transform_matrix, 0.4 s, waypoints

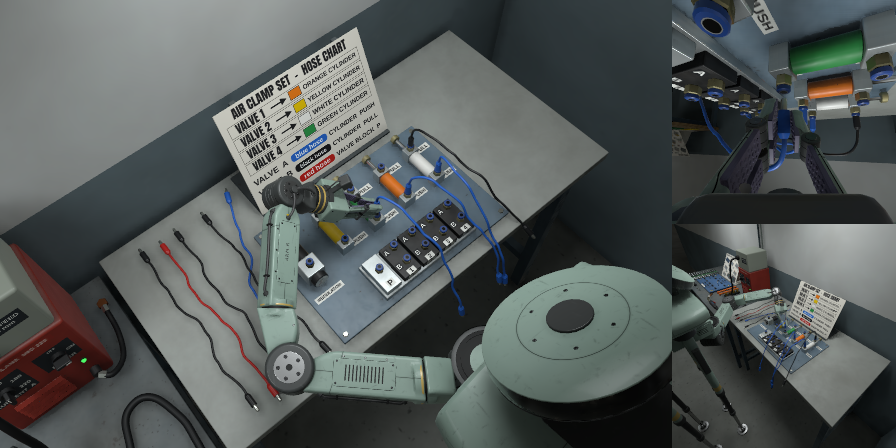R 671 -154 959, -36 -70 -62, 89 -46 0, 13. Base. Camera 134 390 2236, 38 -31 -87, -69 -72 -5
matrix: 0.286 0.889 -0.359 0.671 0.548 -0.459 -0.699 -0.154 -0.786 0.004 -0.618 0.959; gripper: 0.013
base: 0.000 0.000 0.000

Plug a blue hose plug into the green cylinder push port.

matrix: 0.275 0.888 -0.367 0.672 0.546 -0.459 -0.701 -0.154 -0.791 -0.008 -0.611 0.952; gripper: 0.000
